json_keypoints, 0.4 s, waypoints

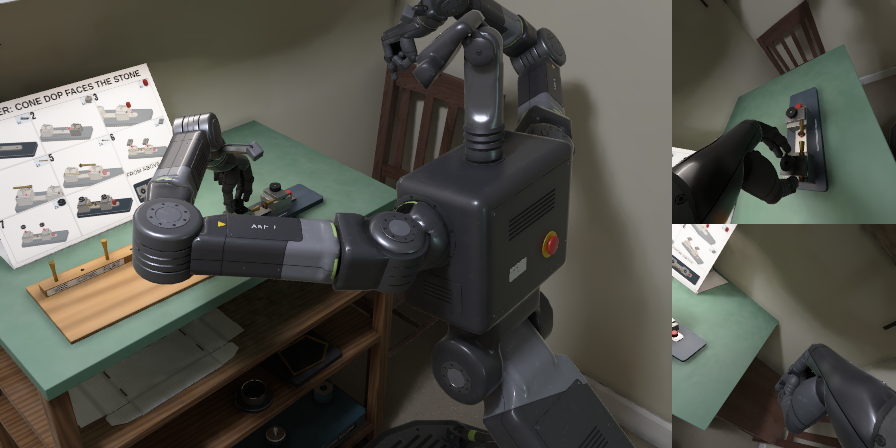R 431 -234 255, 0 -1 -100, 100 0 0, 0, tips 22 44 80, 18 48 125, 6 44 75, -10 40 66, -22 38 59. L 502 168 73, -1 1 -100, -44 90 1, 35, tips 15 -22 124, 24 -71 125, 6 -72 125, -10 -41 59, -22 -41 53. Camera -457 898 810, 57 -61 -55, -72 -69 2
{"right": {"points": [431.1, -233.0, 374.6, 421.2, -233.7, 254.6, 441.2, -233.7, 254.6], "thumb": [21.6, 44.0, 80.3], "index": [17.7, 47.8, 124.6], "middle": [6.2, 43.8, 74.6], "ring": [-10.2, 39.9, 66.0], "little": [-22.4, 38.3, 59.3]}, "left": {"points": [502.6, 167.5, 193.3, 489.8, 192.7, 73.5, 513.7, 143.7, 73.0], "thumb": [14.5, -22.2, 124.4], "index": [24.2, -71.3, 124.9], "middle": [5.6, -72.1, 124.9], "ring": [-9.9, -41.3, 58.7], "little": [-22.1, -41.0, 53.3]}}

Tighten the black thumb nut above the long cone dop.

{"right": {"points": [431.4, -233.8, 373.7, 421.5, -234.3, 253.7, 441.5, -234.3, 253.8], "thumb": [21.4, 44.1, 80.7], "index": [17.2, 48.4, 124.4], "middle": [6.4, 43.3, 75.0], "ring": [-10.2, 39.9, 66.7], "little": [-22.4, 38.4, 59.2]}, "left": {"points": [501.8, 166.8, 192.9, 476.1, 177.8, 72.9, 526.8, 156.1, 72.8], "thumb": [14.9, -21.1, 124.3], "index": [24.2, -72.0, 125.5], "middle": [6.6, -72.6, 125.4], "ring": [-9.8, -40.3, 64.7], "little": [-21.4, -39.4, 58.9]}}
